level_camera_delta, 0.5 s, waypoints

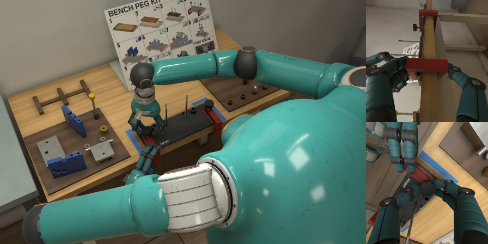R -88 875 723, 0 100 1, -95 0 31, 28, tips 0 -23 146, 12 22 147, -12 22 147. L -64 943 669, 44 0 90, 0 100 0, 70, tips 0 44 146, 12 -43 146, -12 -43 146. Base. Camera 934, 2 75 66, 100 -3 0

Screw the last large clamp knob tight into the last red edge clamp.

R500496500500521500481t500524490i500482494m500481493 L500500500500500500485t500475496i500517498m500517498 B500500500
